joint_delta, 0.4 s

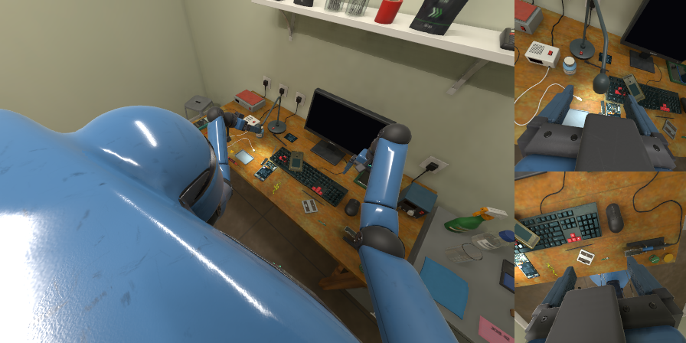R joints -24 51 63 0 -114 24, 637 36 275, 0 0 -100, 0 -100 0, 94. L joints 52 27 89 41 -86 -40, 557 588 258, 77 -9 -64, 0 -99 14, 94. Torso joints 685. Camera 82 52 851, 41 41 -81, 71 -70 0

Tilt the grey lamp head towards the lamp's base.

R500501499500501500500 L493503482500512500487
